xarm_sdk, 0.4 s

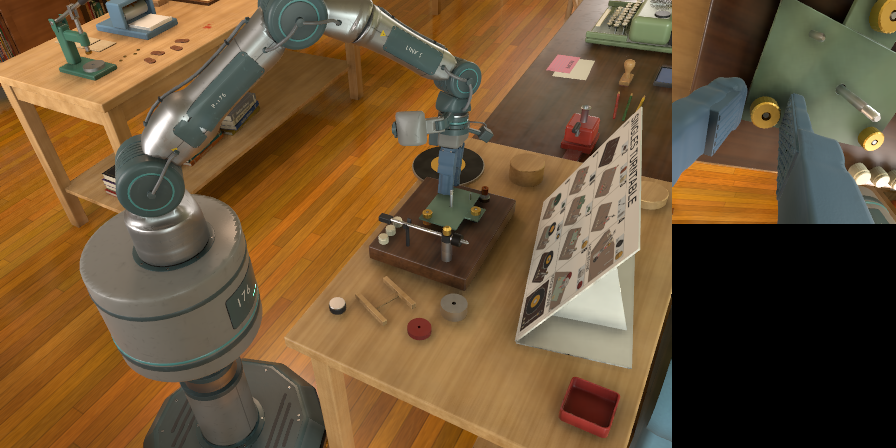R 573 272 71, -5 -23 -97, -22 -95 24, 29. Base. Camera 662 -810 876, -24 73 -63, 97 23 -10
arm.set_servo_cartesian([572.6, 272.1, 71.2, 166.3, -0.2, -13.1])
arm.set_gripper_position(270)
base.move(0.0, 0.0, 0.0)

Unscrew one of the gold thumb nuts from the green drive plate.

arm.set_servo_cartesian([562.2, 279.5, 71.0, 165.9, -0.2, -68.8])
